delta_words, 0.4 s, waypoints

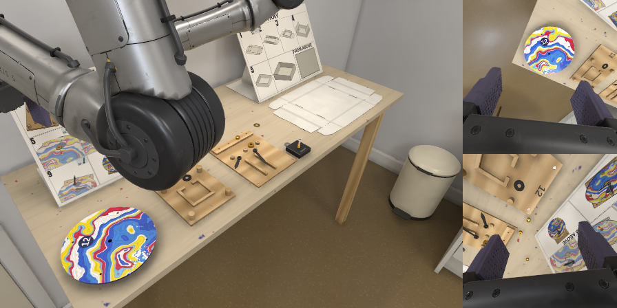R -157 434 692, 0 100 0, -100 0 6, 94. L -351 305 427, 0 100 -1, 49 1 87, 94. Base. Camera 624, 1 63 78, 100 -1 0

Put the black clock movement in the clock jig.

R away 1 tipaway 0 L away 1 tipaway 0 B496494403
